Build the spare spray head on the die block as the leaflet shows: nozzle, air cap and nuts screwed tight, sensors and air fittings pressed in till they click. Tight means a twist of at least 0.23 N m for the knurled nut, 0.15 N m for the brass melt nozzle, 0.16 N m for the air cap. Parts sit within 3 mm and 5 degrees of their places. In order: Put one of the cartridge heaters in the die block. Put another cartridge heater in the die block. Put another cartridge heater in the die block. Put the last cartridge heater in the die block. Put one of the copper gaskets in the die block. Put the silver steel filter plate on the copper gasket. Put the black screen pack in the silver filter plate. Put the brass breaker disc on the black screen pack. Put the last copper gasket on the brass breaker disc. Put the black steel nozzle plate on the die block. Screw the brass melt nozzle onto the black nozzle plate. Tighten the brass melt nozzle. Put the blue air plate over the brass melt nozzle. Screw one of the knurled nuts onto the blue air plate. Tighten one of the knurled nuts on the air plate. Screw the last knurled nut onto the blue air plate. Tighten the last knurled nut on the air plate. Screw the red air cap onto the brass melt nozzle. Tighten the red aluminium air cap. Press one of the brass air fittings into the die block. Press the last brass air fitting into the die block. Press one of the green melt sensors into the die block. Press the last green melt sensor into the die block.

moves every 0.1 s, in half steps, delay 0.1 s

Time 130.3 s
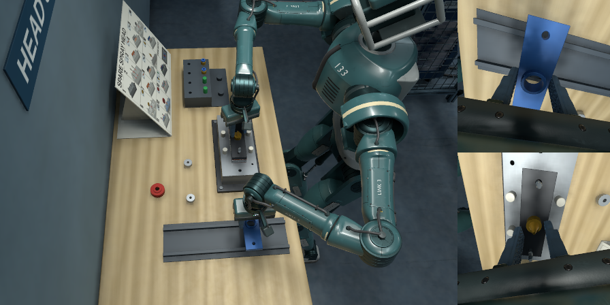C556 R518760445500600500409500459033e527700521 L527768371498600499401498490047e588706330

R472486575500442500505 L493448577
R468504586500422497500 L491462600
R468514586502410499500 L487474617e401506533
R470516587500406500497 L485480627
R470514587500402500500e520502575 L485480629500502500500
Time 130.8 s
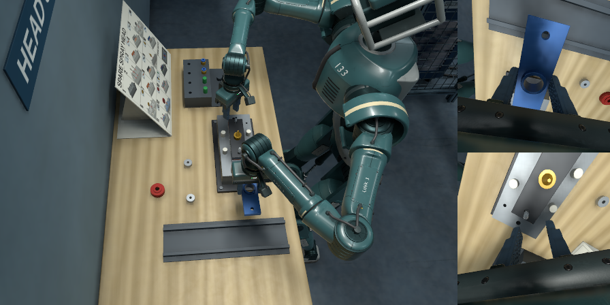C556 R511759465501600500449501414038e530701540 L524758396498600498401498490047e566708338

R468514588500404500500e522500568 L484480631
R468518586501404502500 L482480629
R468520586500404500500 L482484626
R467518587500402500500 L483486621
R467518587500404500500 L487500604
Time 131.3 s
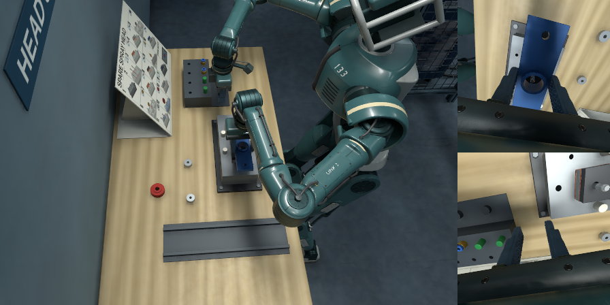C556 R503763487500600500532500405035e536703557 L520753429499600498400498491047e539708361

R468518586501404502500 L488512581501502502500
R470516584501402502500 L494520548
R473516585500402500500 L497518521
R471514586500404500500 L500510506
R470514584500408500500e525500532
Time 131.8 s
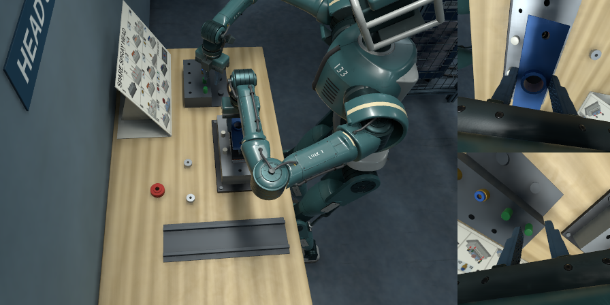C556 R496768510500600500593500463035e544706569 L518756444498600499400498492047e532710371

R470512579500428500500
R475512569501452502500
R482510550501476502500
R489506530
R496502514500498500500
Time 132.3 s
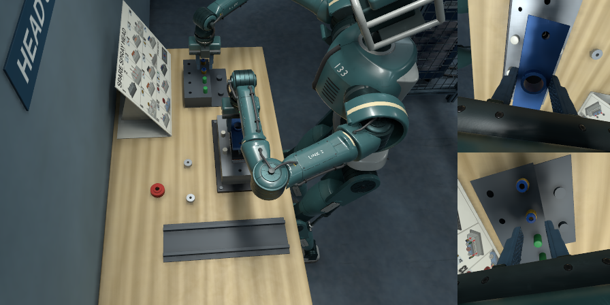C556 R490771528499600500600501509035e548706574 L518757444498600499400498492047e533710371

hold
R500500500
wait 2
L500500500
L500502500
L500504500
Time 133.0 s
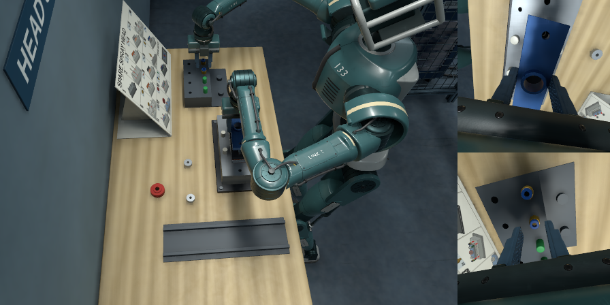C556 R489771529499600500600501510035e548706574 L518757444498600499400498492047e533710371

L500508500
L500514500
L502520499
L503524500
L501524502
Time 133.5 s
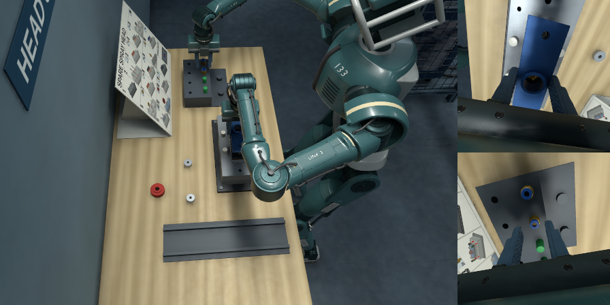C556 R489771529499600500600501510035e548706574 L518761444498600499400498492047e533712371

L499518498
L496510495
L497506497
L499508498
L503506503
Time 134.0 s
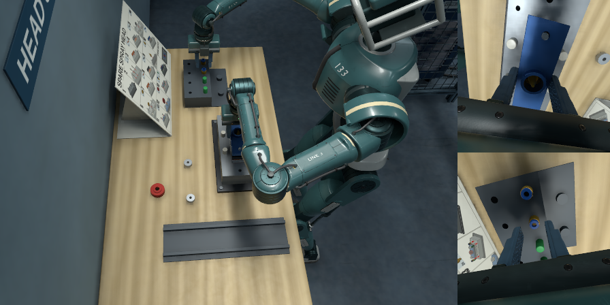C556 R490771529499600500600501510035e548706574 L518765444498600499400498492047e533714371

L508504506
L508508506
L503508503
L499506498
L496502495
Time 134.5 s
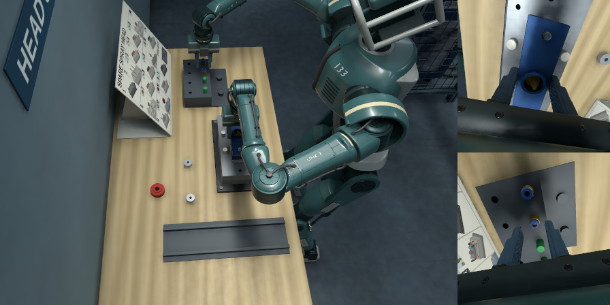C556 R489771529499600500600501510035e548706574 L519766444498600498400497492047e533715371

L497502497
L500500500
L501498502
hold
hold
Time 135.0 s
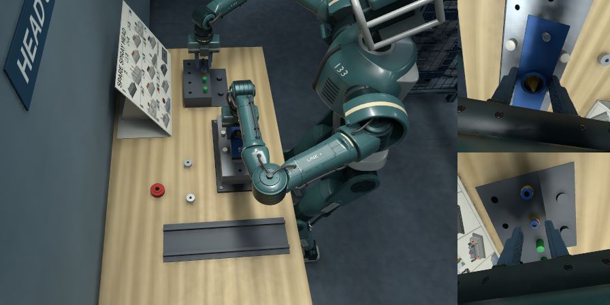C556 R489771529499600500600501510035e548706574 L518766444498600499400498492047e533715371

hold
hold
L500502500500500500515
hold
L500500500
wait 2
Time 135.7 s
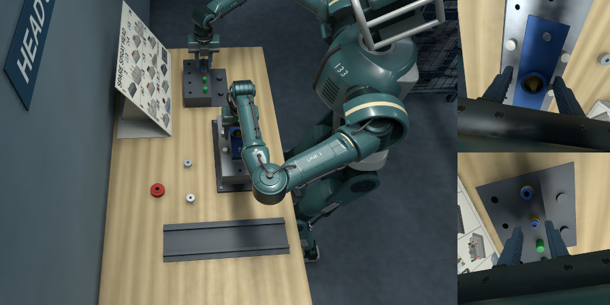C556 R489771529499600500600501510035e548706574 L518767444498600499400498492062e533715371

hold
L500480500
L500460500
L496446498500496500500
L486446496500490500483
L465458490500474500500e497472503
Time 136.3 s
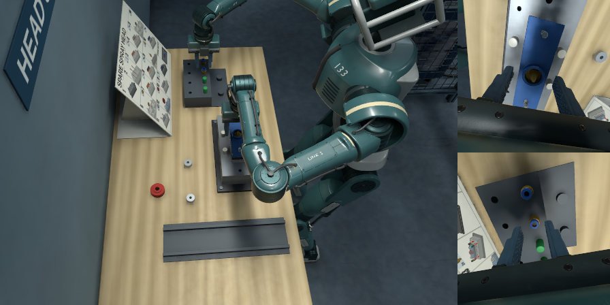C556 R489771529499600500600501510035e548706574 L518758444498600499401498490062e533711371

L447480485500456500500e498480501
L429504479500436500500
L414520477500424500500
L407532475500416500500
L408540474498412501500
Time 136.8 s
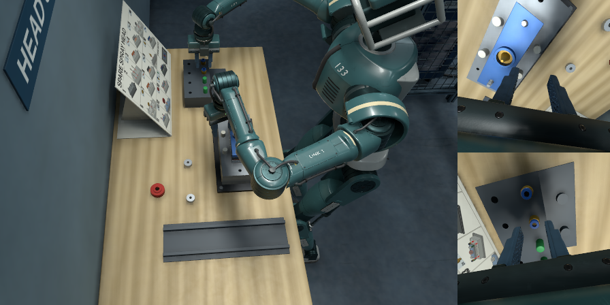C556 R489771529499600500600501510035e548706574 L501757439499600498418498443045e532710372

L417548477498414501500
L424554479500418503500
L437564483501422502500e494526521
L451570487501426502500e496526520
L468574491500438503500
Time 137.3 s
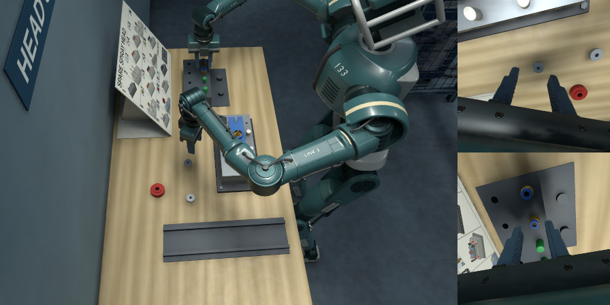C556 R489771529499600500600501510035e548706574 L482771434501600498479498402045e530716378

L481570493500452503500
L490556495500472500500
L496534498500490500500
L498516501
hold
